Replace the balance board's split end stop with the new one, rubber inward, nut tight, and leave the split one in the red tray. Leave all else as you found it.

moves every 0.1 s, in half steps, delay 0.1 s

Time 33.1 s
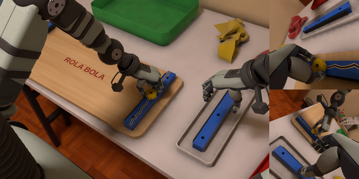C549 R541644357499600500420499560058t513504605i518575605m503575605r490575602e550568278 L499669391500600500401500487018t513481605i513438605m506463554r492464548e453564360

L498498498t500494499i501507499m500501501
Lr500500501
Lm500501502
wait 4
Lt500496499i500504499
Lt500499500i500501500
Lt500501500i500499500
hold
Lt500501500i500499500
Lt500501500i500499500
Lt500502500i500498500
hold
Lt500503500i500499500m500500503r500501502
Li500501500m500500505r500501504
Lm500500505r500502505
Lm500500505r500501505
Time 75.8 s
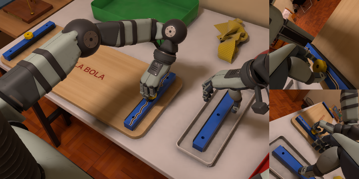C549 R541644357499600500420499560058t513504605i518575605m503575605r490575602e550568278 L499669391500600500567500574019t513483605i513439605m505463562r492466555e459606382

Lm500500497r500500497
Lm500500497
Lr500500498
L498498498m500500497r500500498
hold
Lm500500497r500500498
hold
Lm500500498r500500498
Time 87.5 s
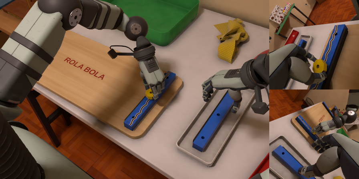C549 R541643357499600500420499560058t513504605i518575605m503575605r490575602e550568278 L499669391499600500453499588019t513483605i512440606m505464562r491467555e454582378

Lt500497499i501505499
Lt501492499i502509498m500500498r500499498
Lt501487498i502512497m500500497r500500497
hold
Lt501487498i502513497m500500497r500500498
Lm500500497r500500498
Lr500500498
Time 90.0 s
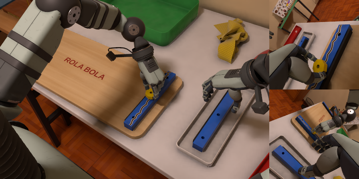C549 R541644357499600500420499560058t513504605i518575605m503575605r490575602e550568278 L499669391499600500441499581018t512482605i514442606m505462553r491465548e453580376

L498498500500444500500
L498500500500442500500
L498498500500440500500
L498498500500438500500
L498498498500440500500t504488497i500512496r500499499
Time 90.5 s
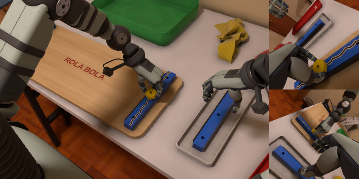C549 R541643357499600500420499560058t513504605i518575605m503575605r490575602e550568278 L499668391500600500407500537018t511482605i514442606m505462553r491465548e452570370

L498498498500444500500
L498498498500464500500
L498498498
L498498500500498498500
hold
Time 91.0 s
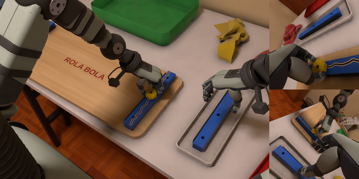C549 R541644357499600500420499560058t513504605i518575605m503575605r490575602e550568278 L499669391500600499400500504018t512482604i512441605m505462553r491464547e452565363

hold
Lt502490498i502510498
Lt501496500i501504500
Lt500501500i500499500
hold
Lt500501500
Lt500501500i500499500
Lt500502500i500498500
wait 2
Lt501500500i500499500m500501504r500501504
Lt500499500i500499500m500500505
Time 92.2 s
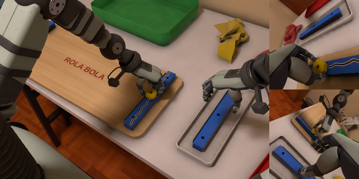C549 R541643357499600500420499560058t513504605i518575605m503575605r490575602e550568278 L499668391500600499400500504023t513486604i512438605m505462553r491464547e452565363

Lm500500506r500501504
Lm500500505r500501504
Lm500500504r500501504
Lm500501503r500501504
hold
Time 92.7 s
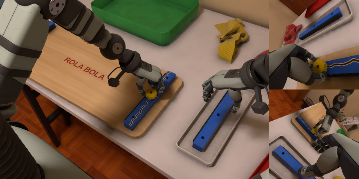C549 R541644357499600500420499560058t513504605i518575605m503575605r490575602e550568278 L499668391500600499400500504022t513485604i512437605m505463560r491466553e452565363

Lm500500501
hold
hold
L498500498500512500500
L498500498500536500500
L498500498500554500500
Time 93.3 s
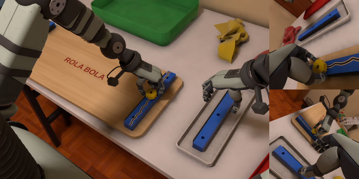C549 R541643357499600500420499560058t513504605i518575605m503575605r490575602e550568278 L499668391500600499401500512022t513485604i512437605m505463562r491466555e452566364

L498500500500560500500
L498498500500560500500
L498498498500560500500
L498498498500548500500
L498500500500524500500
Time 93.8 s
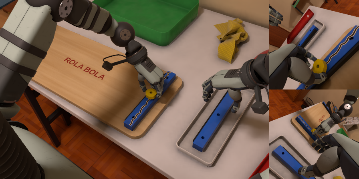C549 R541644357499600500420499560058t513504605i518575605m503575605r490575602e550568278 L499668391500600500422500563022t513485604i512437605m505463562r491466555e452574373

hold
hold
L498498498
L498498498
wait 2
Lt500497500i500503500
Lt500495500i500505500
Lt500495500
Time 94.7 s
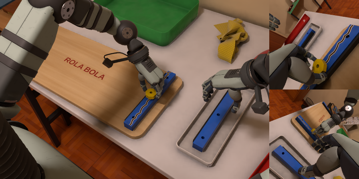C549 R541643357499600500420499560058t513504605i518575605m503575605r490575602e550568278 L499669391500600500426500567022t513484605i512437605m505463562r491466555e452575374

Lt500499500i500501500
Lt500496499i501505499
Lt500491498i501509498m500500498r500500498
Lt501488497i502512497m500500497
Lt501489498r500500498
Lt501489498m500500497r500500498
Lm500500497r500500498
Li501511498r500500498
Lm500500497r500500498
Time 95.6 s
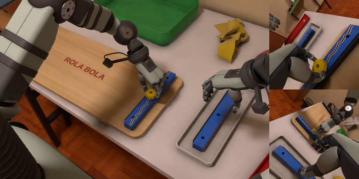C549 R541644357499600500420499560058t513504605i518575605m503575605r490575602e550568278 L499669391500600500426500567017t513481604i513440605m505463557r491466552e452575374

hold
Lm500500498r500499498
Lm500500498r500499498
hold
Lm500499498r500499498
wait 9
L498498498500496500500
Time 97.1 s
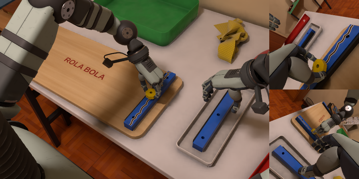C549 R541644357499600500420499560058t513504605i518575605m503575605r490575602e550568278 L499669391500600500426500567018t513481604i513440605m505462553r491464547e452575374

L498498498500488500500
L498498498500482500500
L498498498500480500500
L498498498500480500500
L498498498500480498500
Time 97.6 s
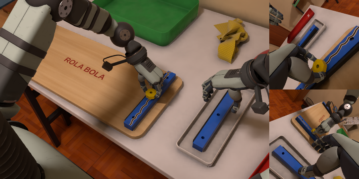C549 R541643357499600500420499560058t513504605i518575605m503575605r490575602e550568278 L499668391499600499417500556018t512482604i513440605m505462553r491464547e451573373

L498498498500480498500
L498498498500480500500
L498498498500480500500
L498498498500480500500
L498498498500480500500
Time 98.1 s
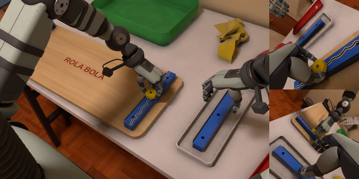C549 R541644357499600500420499560058t513504605i518575605m503575605r490575602e550568278 L499668391500600499408500539018t511481604i513440605m505462553r491464547e451570370

L498498498500480500500t504488498
L498498498500480500500
L498498498500480500500
L498500498500480500500
L498498498500480500500
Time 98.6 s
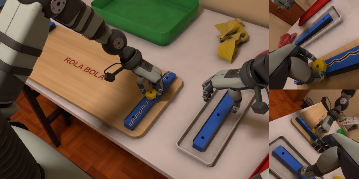C549 R541644357499600500420499560058t513504605i518575605m503575605r490575602e550568278 L499668391500600499402500521017t512481605i513440605m505462553r491464547e451567367

L498498498500480500500
L498500498500480500500
L498498498502484500500
L498498498502492500500
hold
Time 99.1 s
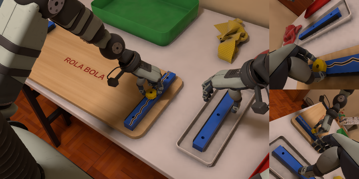C549 R541643357499600500420499560058t513504605i518575605m503575605r490575602e550568278 L499668391500600500400500504017t512481605i513440605m505462553r491464547e451565364

hold
hold
hold
hold
L498496498
hold
L498498498
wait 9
Lt501489497
hold
hold
hold
hold
hold
hold
L498498498t501492499i501508499
Lt500498500i500502500
Lt500501500i500499500
hold
Lt500501500i500499500
Li500499500
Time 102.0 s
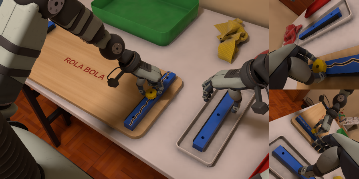C549 R541644357499600500420499560058t513504605i518575605m503575605r490575602e550568278 L499668391500600500400500504021t511483604i513438606m505462553r491464547e451565363

Lt500502500i500498500
hold
Lm500500501r500500501
Lt501501500m500501505r500501504
Lr500502505
Lm500500505r500502506
Lm500500505
Lm500500505r500500503
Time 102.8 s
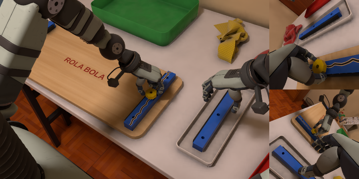C549 R541644357499600500420499560058t513504605i518575605m503575605r490575602e550568278 L499668391500600500400500504023t512485604i513436606m505463558r491466553e451565363

hold
hold
hold
L498500500500506500500
L498500500500528500500
L500498500500550500500
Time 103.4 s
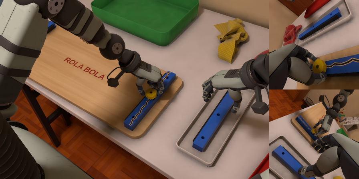C549 R541643357499600500420499560058t513504605i518575605m503575605r490575602e550568278 L499668391500600500400500506023t512485604i513436606m505463562r491466555e451565364

L498498500500560500500
L498500500500560500500
L498500498500560500500
L498498498500560500500
L498498498500558500500
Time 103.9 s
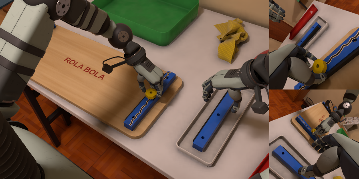C549 R541644357499600500420499560058t513504605i518575605m503575605r490575602e550568278 L499668391500600500417500556023t512485604i513436606m505463562r491466555e451573372

L498500498500554500500
L498500498500554500500
L498498498500552500500
L498498498500550500500
L500498496498550500500
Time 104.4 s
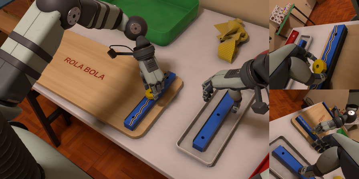C549 R541644357499600500420499561058t513504605i518575605m503575605r490575602e550568278 L499668391500600500458500591023t512485604i513436606m505463562r491466555e453583378

L498500498498548500500
L498500498500544500500
L498500498502540500500
L498500498500538500500
L496500496500538500500
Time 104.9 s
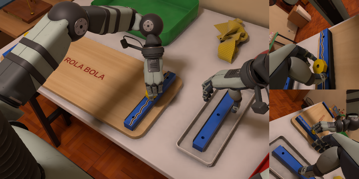C549 R541644357499600500420499560058t513504605i518575605m503575605r490575602e550568278 L499668391500600500501500600023t513485604i513436606m505463562r491466555e454595384

L496498498500542500500
L498498496500548500500
L496500496500552500500
L496500496500548500500
L498498496500526500500
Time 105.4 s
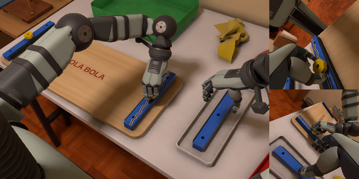C549 R541643357499600500420499560058t513504605i518575605m503575605r490575602e550568278 L499668391500600500543500590023t513485604i513436606m505463562r491466555e456604384

L498498496
hold
hold
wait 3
Lt500497500i500503500
Lt500495500i500506500
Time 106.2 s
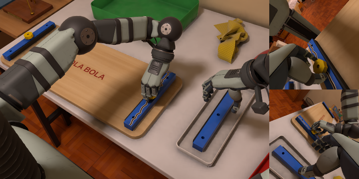C549 R541644357499600500420499560058t513504605i518575605m503575605r490575602e550568278 L499668391500600500553500585023t512485604i513436606m505463562r491466555e457604383

Lt500498500
Lt500499500i500502500
Lt501495499i501506498
Lt501490498i501510497m500500497r500500498
Lt501489498i501511497
Lt501489498r500500497
L496498500i501511498m500500497
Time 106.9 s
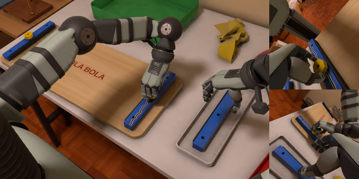C549 R541644357499600500420499560058t513504605i518575605m503575605r490575602e550568278 L499668391500600500553500585019t512483604i512440605m505463560r491466553e457604383

Lr500500498
Lm500500497r500500498
hold
Lm500500497r500500498
hold
Lm500500498r500499498
hold
Lm500499498r500499498
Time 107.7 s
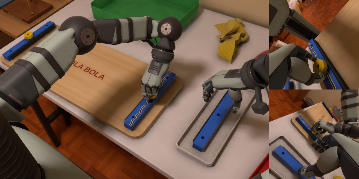C549 R541644357499600500420499560058t513504605i518575605m503575605r490575602e550568278 L499668391500600500553500585019t512483604i512440605m506463554r491466549e457605383

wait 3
L498498498r500499499
hold
hold
Lt501493499i501508499
L496498498500484500500t501496499i501505499m500500501r500500501
L496498498500462500500m500501502r500501502
L496500498502448500500t501495499m500501503
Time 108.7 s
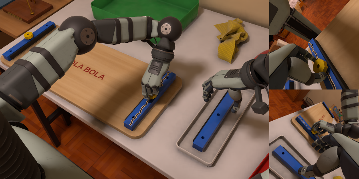C549 R541644357499600500420499560058t513504605i518575605m503575605r490575602e550568278 L499668391500600500549500587020t512483604i512440605m506462553r491464547e457604384

L498498498502446500500t502493499i501506499
L498498498500450500500t502492499i501508499m500500501
L496498498498456498500t503491499i501509498m500499499
L496498498500458498500t503490499i501510498m500499498r500499499
L496498498500458500500t503489498i501511497
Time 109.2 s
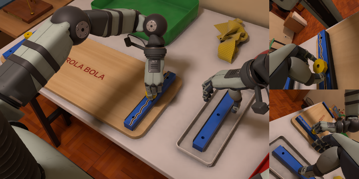C549 R541644357499600500420499560058t513504605i518575605m503575605r490575602e550568278 L499668391500600500504500600019t511483604i513440605m506463555r491465548e454597384

L498498496500460500500t503489498
L498498496500458500500m500500499
L498498498500452500500t503490499i501508499r500500499
L498498498500448500500t503489498i502509498
L496498498500446500500t503488498
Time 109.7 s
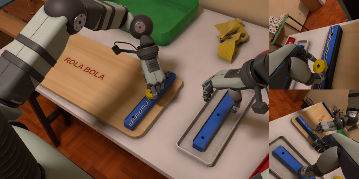C549 R541644357499600500420499560058t513504605i518575605m503575605r490575602e550568278 L499668391500600500463500593019t512483604i512441605m506462553r491464547e455586379

L496498498500446500500
L498498498500444500500i501510498
L498498498500440500500
L498498498500440500500
L498498498500438500500
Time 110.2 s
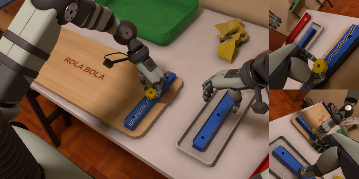C549 R541644357499600500420499560058t513504605i518575605m503575605r490575602e550568278 L499668391500600500420500560019t512483604i513441605m506462553r491464547e453574372

L498498498500436500500
L498498498500436500500
L498498496500448500500
L498498496500474498500
hold
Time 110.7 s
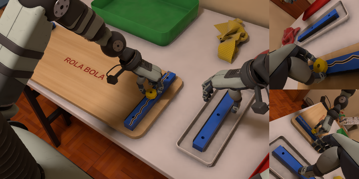C549 R541643357499600500420499560058t513504605i518575605m503575605r490575602e550568278 L499668392500600500400500507019t512483604i513441605m506462553r491464547e453566363

L500498498500500500500
Lt504491498i501509498
Lt504492499i501507499
L498498498t504490498i501509498
Lt503488498i501510498
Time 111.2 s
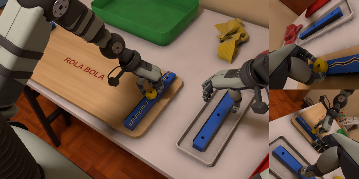C549 R541644357499600500420499560058t513504605i518575605m503575605r490575602e550568278 L499668392500600500400500504019t512483604i512441605m506462553r491464547e453566362

hold
L498496498
hold
L500494498
hold
L498498498
hold
L498498498
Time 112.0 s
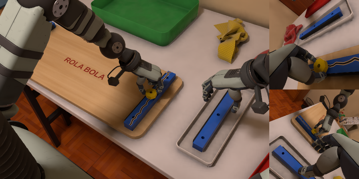C549 R541643357499600500420499560058t513504605i518575605m503575605r490575602e550568278 L499668392500600500400500504019t513483604i512441605m506462553r491464547e453566362

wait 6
Lt501489498i502511498
hold
hold
Lt500491498i501509498
Lt501490498i502510497
Lt501491498i502509498
Lt501495499i501505499
Lt501493499i501507499m500500501r500500501
Lt501492499
Lt500496499i500505499
Lt500494499i500506499m500501501r500500501
Lt500495499i500505499m500500501
Lt501498500i501502500m500499500
Lt501500500i501500500m500499499r500500499
Lt501501500i501499500
Lt500501500i500499500
Lt500501500i500499500
Lt500502500i500498500
hold
hold
L498500500t500499500i500499500m500501504r500501504
Lm500500505r500502505
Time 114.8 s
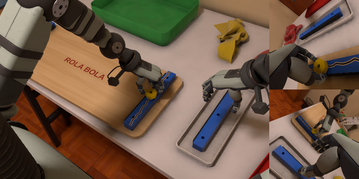C549 R541644357499600500420499560058t513504605i518575605m503575605r490575602e550568278 L499668392500600500400500504024t512486604i513437606m506462553r491464547e453566362

Lm500500505r500502506
Lm500500505r500501504
Lm500501504r500500503
Lm500501503
Lr500500502
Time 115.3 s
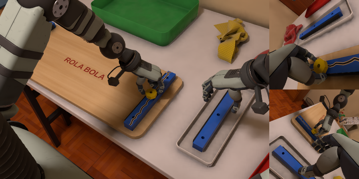C549 R541644357499600500420499560058t513504605i518575605m503575605r490575602e550568278 L499668392500600500400500504023t512485604i513436606m506463561r491466554e453566362

hold
Lm500500501
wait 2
L498498498500514500500
L498498498500538500500
L498500498500554500500
L498500500500560500500
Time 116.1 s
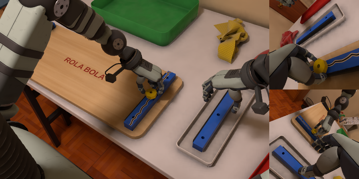C549 R541643357499600500420499560058t513504605i518575605m503575605r490575602e550568278 L499668391500600500403500523023t512485604i513436606m506463563r491466556e453567365

L496498500500562500500
L496498498500560500500
L498500498500558500500
L498500498500556500500
L498498498500554500500
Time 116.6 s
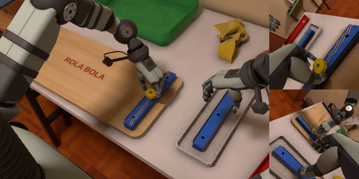C549 R541643357500600500420499561058t513504605i518575605m503575605r490575602e550568278 L499668392500600500431500572023t512485604i513436606m506463563r491466556e453576374

L498498498500548500500
L498500498500526498500
hold
L496498496500500500500
hold
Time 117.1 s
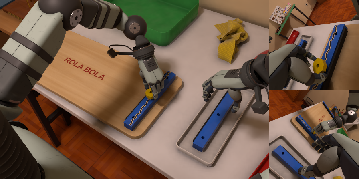C549 R541643357499600500420499560058t513504605i518575605m503575605r490575602e550568278 L499668391500600500453500588023t512485604i513436606m506463563r491466556e454583378

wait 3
Lt500498500i500503500
Lt500495500i500506500
hold
Lt500495500i500501500
Lt500499500i500504499
